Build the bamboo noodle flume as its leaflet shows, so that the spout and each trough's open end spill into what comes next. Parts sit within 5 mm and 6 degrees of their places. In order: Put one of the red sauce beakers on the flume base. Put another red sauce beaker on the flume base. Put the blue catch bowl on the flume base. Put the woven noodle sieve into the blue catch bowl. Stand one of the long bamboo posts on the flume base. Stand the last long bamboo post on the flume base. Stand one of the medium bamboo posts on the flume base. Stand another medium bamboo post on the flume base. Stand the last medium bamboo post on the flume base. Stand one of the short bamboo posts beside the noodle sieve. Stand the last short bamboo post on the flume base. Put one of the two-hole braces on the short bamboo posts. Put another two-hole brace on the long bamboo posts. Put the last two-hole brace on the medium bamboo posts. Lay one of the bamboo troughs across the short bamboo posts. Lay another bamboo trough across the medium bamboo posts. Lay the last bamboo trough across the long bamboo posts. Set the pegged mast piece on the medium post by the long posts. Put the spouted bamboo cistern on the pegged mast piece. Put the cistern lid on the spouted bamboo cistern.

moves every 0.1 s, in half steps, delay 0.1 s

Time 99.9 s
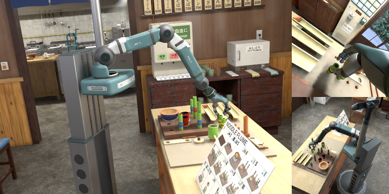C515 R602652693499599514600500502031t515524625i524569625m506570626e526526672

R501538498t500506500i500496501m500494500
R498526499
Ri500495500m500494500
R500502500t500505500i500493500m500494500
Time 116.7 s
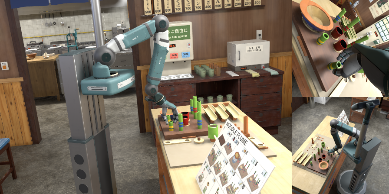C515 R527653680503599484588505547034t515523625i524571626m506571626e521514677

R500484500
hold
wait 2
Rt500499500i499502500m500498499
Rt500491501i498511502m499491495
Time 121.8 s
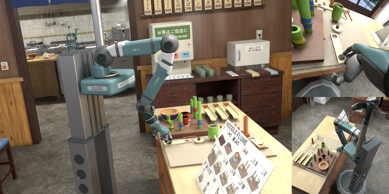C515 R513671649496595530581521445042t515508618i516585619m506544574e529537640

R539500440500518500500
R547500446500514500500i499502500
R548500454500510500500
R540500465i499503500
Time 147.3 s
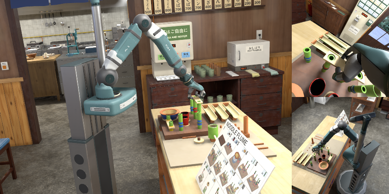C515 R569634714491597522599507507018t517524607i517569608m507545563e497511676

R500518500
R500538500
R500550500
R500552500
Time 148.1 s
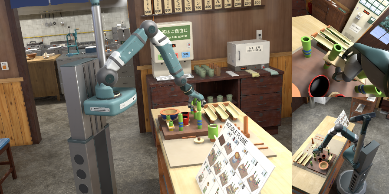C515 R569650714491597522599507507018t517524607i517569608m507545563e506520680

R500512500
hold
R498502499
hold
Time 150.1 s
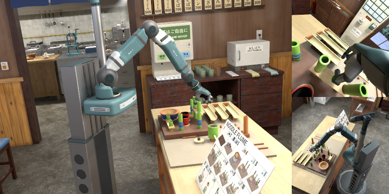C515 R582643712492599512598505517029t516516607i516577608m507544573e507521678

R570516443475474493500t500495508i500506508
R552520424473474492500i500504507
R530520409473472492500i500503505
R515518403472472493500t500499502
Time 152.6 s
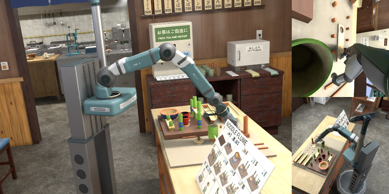C515 R609669642513585449574526562042t515508618i515586619m507544574e526548651

R493510487502506501500
R485502473503510502500
R475500463505514504500
R471502459506516505500
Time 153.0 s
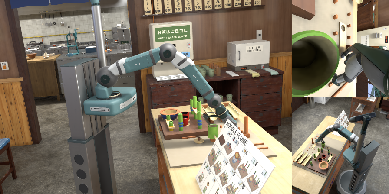C515 R607670638509586450576526559042t515508618i515586619m507544574e526549649

R467500461505516506500
R463500463505514506500
R458502470505514504500
R454502477506514505500i501498500
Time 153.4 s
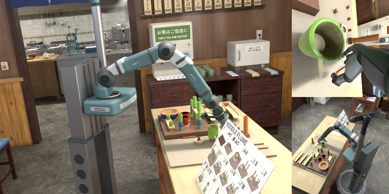C515 R599670631501588453582526551043t515508618i515587619m507544574e525545645

R453500486506514505500
R453500489506512505500
R453500486506512505500
R454500482506516505500
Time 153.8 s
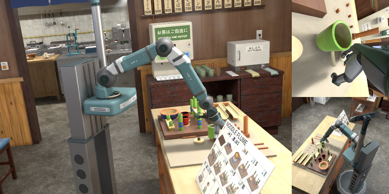C515 R589670629494590458586526544042t515508618i515586619m507544574e522541643

R461500472506518505500
R467500464506520505500
R467500461508522503500
R464500462508524503500
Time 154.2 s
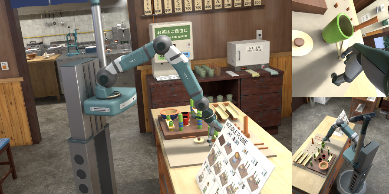C515 R581670623486592464591527533042t515508618i516585619m507544574e520537639

R457502464509526502500
R449502468509528502500
R442502473510532500500
R437502474510534500500i500500501
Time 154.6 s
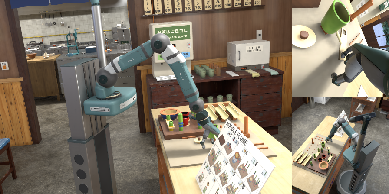C515 R571671617479594474595526515042t515508618i516586619m507544574e518535634

R432502483511534499500i499500501
R428502492511534499500
R425502502511532499500
R423502511511532499500i500498500
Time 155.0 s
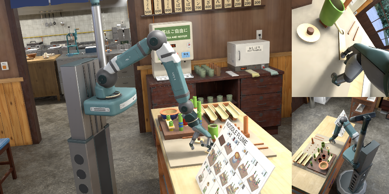C515 R556671615476596488597524492043t515508618i514587619m507544574e514530630

R426502521512530497500
R429502526512530497500i501498500
R431502530511528496500
R431502533511526496500
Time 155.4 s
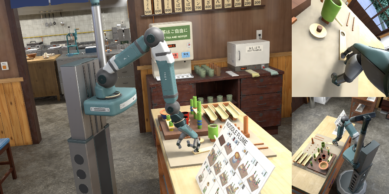C515 R541671620477597502593522472042t515508618i515586619m507544574e511527629

R436502534511524496500
R443502531509522495500
R455502526508516496500i500500499
R470502519504510498500
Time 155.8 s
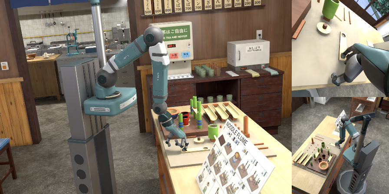C515 R528671628483598512588521458042t515508618i515585619m507544574e510526630

R478500516504508498500
R480500512504508498500
R487500507
hold
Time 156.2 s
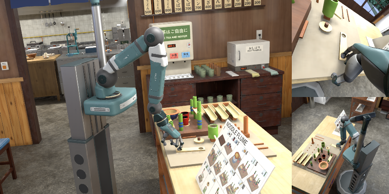C515 R523671631485598516586521453042t515508618i515585618m507544574e510526630

hold
hold
R502482501500498500500
R505462504498496499500
R515452509496486499500
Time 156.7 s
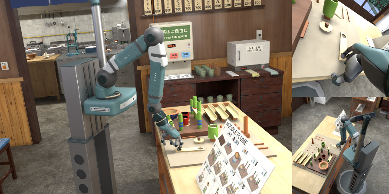C515 R523670631485598516586521454042t515508618i515585618m507544574e510525630

R529448518492476497500t500502498i500499498
R537448524491470495500t500504500i500497500m500500499
R542450525488468496500t500502498i500497495m499500500
R541446519486468495500t500504497i500498500
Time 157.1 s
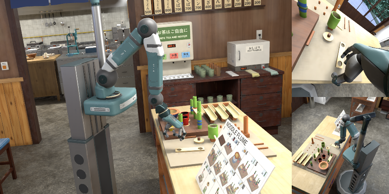C515 R528659634485599508593516466040t515509617i515584617m507544574e503514637

R537442511485470493500t500507499i500493499m500500498
R535438504483470492500t500502494i500496493m500500501
R532434497482470491500t500502493i500498492
R529428489479472491500i500501493m500500501
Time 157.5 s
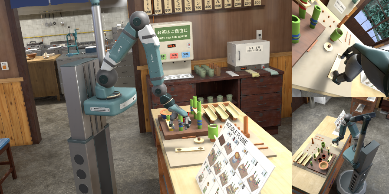C515 R536646636490599494599509488031t515515614i515578615m506544573e493505643

R528424481476472492500t501502496i501499498
R522420469476476492500t500500499i500499500
R514416455478484493500t500504499i500496499m500500499
R503426444482494494500t500502499i500499499m500500501
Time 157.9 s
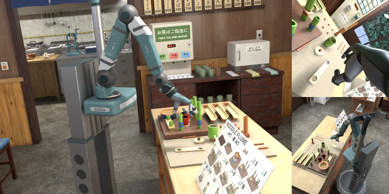C515 R543630631500597476600502507029t516516607i516577608m506544574e479497647

R497444439487502497500t501503500i501496499m500500499
R496472454493504499500t501500499i500501500m500500501
R498494470497504500500
R498502483i500501500
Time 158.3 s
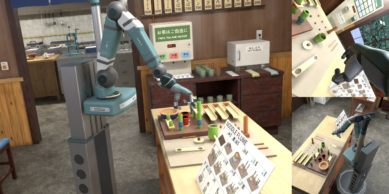C515 R543617620503594466600500509025t516519607i517574607m506544574e468493647

R498502493500502500500
hold
hold
R500500497 B500500501
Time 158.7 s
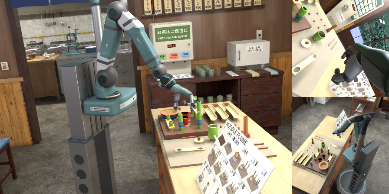C515 R543618618502594466600500507027t517518606i516576607m506544575e468493647

B500500503
B500500508
B500500514
B500500520
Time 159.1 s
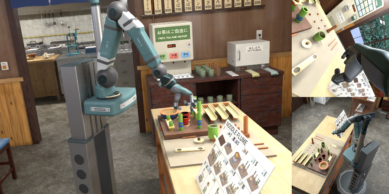C515 R543618619503594466600500509027t517518606i517576607m506544575e468493647

R500500503 B500500525
B500500531
B500500536
B500500541
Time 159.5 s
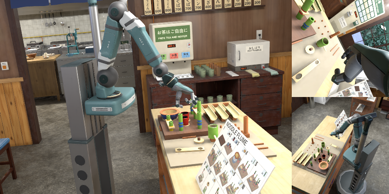C515 R546618629506594466599500517027t517518606i517576607m506544575e469493650

B500500546
B500500550
B500500554
B500500560
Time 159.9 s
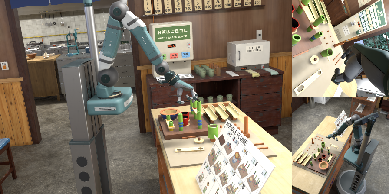C515 R550618646510594468595500531027t517518606i517576607m506544575e470493655

B500500564
B500500567
B500500570
B500500573
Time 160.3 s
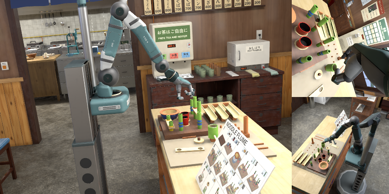C515 R550618669517594470587500549027t517518606i517576607m506544575e470493662

R499500502 B500500576
B500500579
B500500581
B500500582
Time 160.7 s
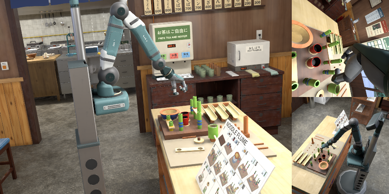C515 R545618697523594475574500568027t517518606i517576607m506544575e469493671

B500500585
B500500585
B500500586
B500500586
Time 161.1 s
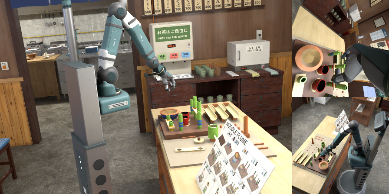C515 R532618724529594482554500584027t517518606i517576607m506544575e465493680

B500500587
B500500586
B500500585
B500500583
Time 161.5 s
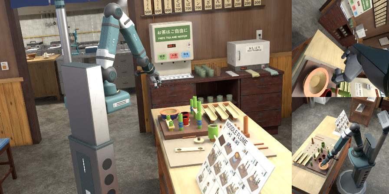C515 R512618748532594490530500595027t517518606i517576607m506544575e459493689

B500500582
B500500580
B500500577
B500500575
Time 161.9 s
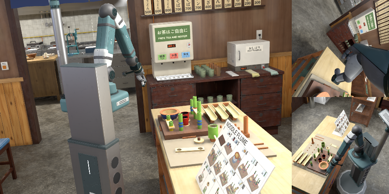C515 R489618765534594498506500600027t517518606i517576607m506544575e451493694

B500500572
B500500569
B500500565
B500500560
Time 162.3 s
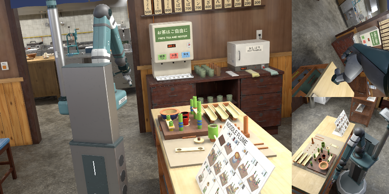C515 R465618775534594505485500599027t517518606i517576607m506544575e443493698

B500500556
B500500553
B500500548
B500500543
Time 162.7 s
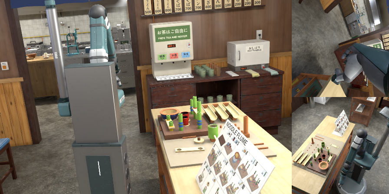C515 R445618779532594511468500595027t517518606i517576607m506544575e437493700

R502500501 B500500538
B500500532
B500500527
B500500522
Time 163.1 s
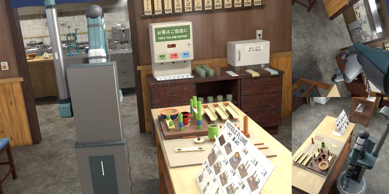C515 R433618780531594514458500591027t517518606i517576607m506544575e432493700

B500500516
R503500500 B500500510
hold
R500498500
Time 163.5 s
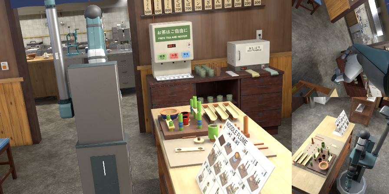C515 R428618780531594515455500589027t517518606i517576607m506544575e430493700

hold
hold
hold
B499500500
B495500501
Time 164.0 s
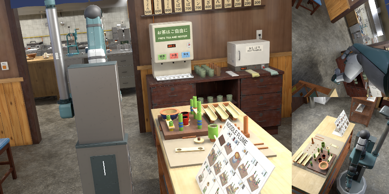C515 R428618780530594515455500589027t517518606i517576607m506544575e430493700

B489500501
B481500502
B474500503
B468500504
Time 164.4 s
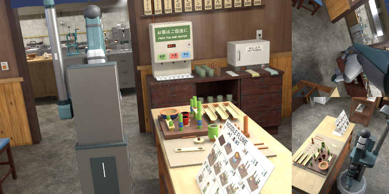C515 R427618774530594515454500589027t517518606i517576607m506544575e430493695

B462500504
B456500504
B450500505
B445500506
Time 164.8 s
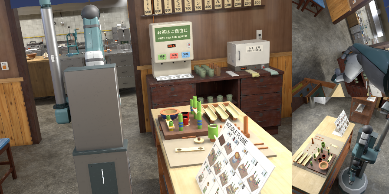C515 R426618757530594516453500588027t517518606i517576607m506544575e430493679

B441500506
B437499507
B434499507
B432500505
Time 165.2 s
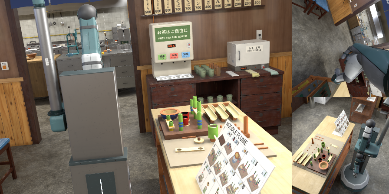C515 R425618730530594517451500587027t517518606i517576607m506544575e430493654

B430500505
B428499508
B428499508
B428499506
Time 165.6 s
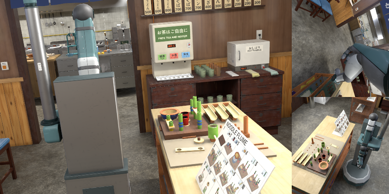C515 R424618699530594517449500586027t517518606i517576607m506544575e431493623

B429500506
B429500506
B431499507
B434499507
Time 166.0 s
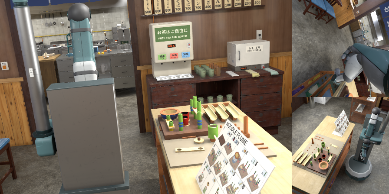C515 R425618668529594518448500585027t517518606i517576607m506544575e433493592

B438500505
B441500504
B446500506
B451500505
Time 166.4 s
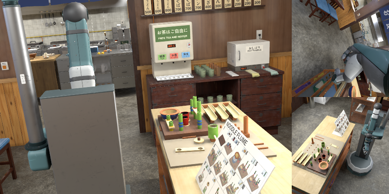C515 R425617641529594518446500584027t517518606i517576607m506544575e435493565

B456500505
B463500504
B469500503
B475500502
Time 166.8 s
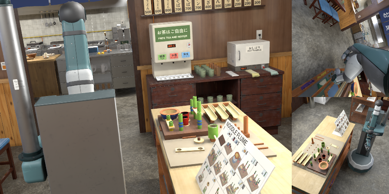C515 R426617623529594519445500584027t517518606i517576607m506544575e437493545

B482500502
B489500501
hold
hold
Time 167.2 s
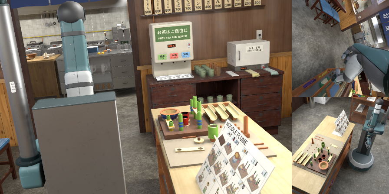C515 R426617616529594519445500584027t517518606i517576607m506544575e437493537

hold
R510504500500502500500
R521506499501504498500
R527508501501506498500
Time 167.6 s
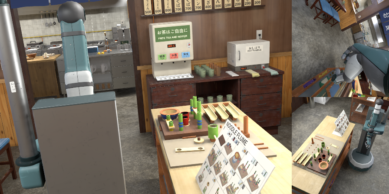C515 R427618616529594519446500584027t517518606i517576607m506544575e437493537

R526510502501506498500
R526508502501506498500
R526508502501506498500
R527510501501506498500
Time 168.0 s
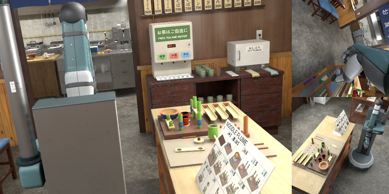C515 R433620617530594518450500586027t517518606i517576607m506544575e439494539

R527510501501506498500
R527508501501506498500
R526508502501506498500
R526508502501506498500
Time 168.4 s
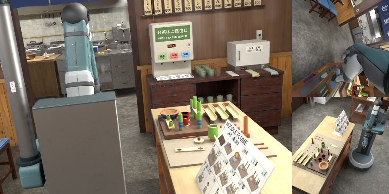C515 R438622617532593518453499588027t517518606i517576607m506544575e440495541

R529510502501506498500
R544516502501510498500
R563522504502512497500
R583530504502516494500
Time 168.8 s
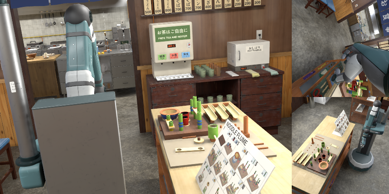C515 R446625618534593516459499591027t517518606i517576607m506544575e442496545

R598534505503518492500
R603536507505518491500
R605536505505518491500
R603536504505516491500
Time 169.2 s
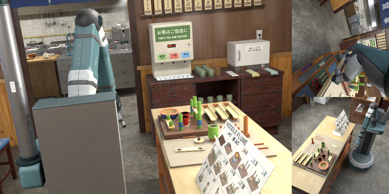C515 R466632619540590514471498596027t517518606i517576607m506544575e449500554

R604536503504516488500
R606538504504514488500
R603538504503514490500
R603538504503514490500
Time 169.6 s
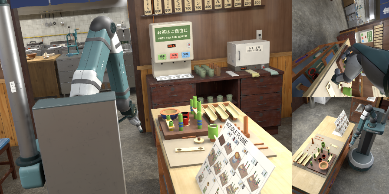C515 R488640621548587511482497598027t517518606i517576607m506544575e460508562

R603538504501512488500
R603538504501512488500
R602540503501512488500
R600540505501510488500
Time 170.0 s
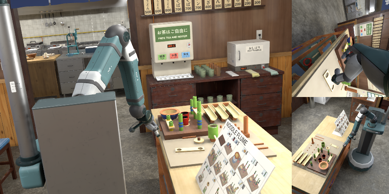C515 R510649622555583507491497600027t517518606i517576607m506544575e472518568

R600540505500510490500
R600542505499510492500
R599544503501510493500
R598546505501510493500
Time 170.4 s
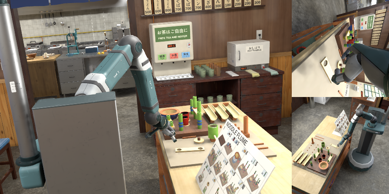C515 R531658623561579502499498600027t517518606i517576607m506544575e484529571

R592546506499510494500
R578544505501508496500
R560540504501508498500
R536528503
